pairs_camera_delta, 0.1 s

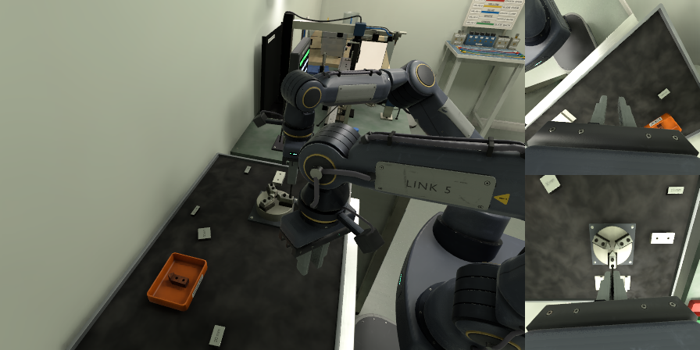R 74 7 731, -3 80 60, 20 -59 78, 4. L 82 153 511, -3 80 60, -87 27 -40, 20. Base. Camera 1530, 3 -80 -60

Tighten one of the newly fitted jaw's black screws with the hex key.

R: position x=+0 y=+1 z=+1 rotation rx=+0.0 ry=+0.0 rz=-0.1 grip=-4 | L: position x=+0 y=+0 z=+0 | base forward=+0 left=+0 turn_left=+0.0
